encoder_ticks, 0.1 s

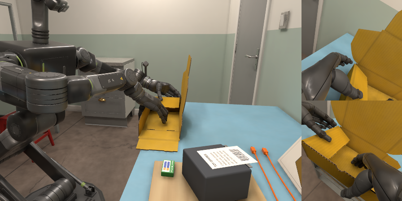R joints 94 18 -92 98 58 -56 72, 516 94 22, -12 27 -96, 92 38 0, 83, tips 16 -2 125, 21 96 125, 4 97 125, -12 97 121, -28 98 106. L joints 32 63 -30 125 16 -50 128, 556 255 74, 61 -64 -46, -72 -70 1, 89, tips 14 5 124, 21 -95 127, 4 -104 125, -13 -104 122, -28 -103 103. Torso joints 180. Base. Camera 798 -708 356, -32 90 -29, 94 34 0
3123,2256,1002,3159,2706,1413,2865,83,16,-2,125,21,96,125,4,97,125,-12,97,121,-28,98,106,2406,2762,1707,3471,2233,1477,3500,89,14,5,124,21,-95,127,4,-104,125,-13,-104,122,-28,-103,103,180,0,0,2048

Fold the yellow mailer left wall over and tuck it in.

3116,2251,998,3145,2732,1414,2852,83,16,-1,125,21,96,125,4,97,125,-14,91,123,-28,98,106,2461,2715,1681,3507,2226,1273,3490,89,10,4,124,21,-101,126,4,-102,125,-13,-103,122,-28,-102,104,179,0,0,2048
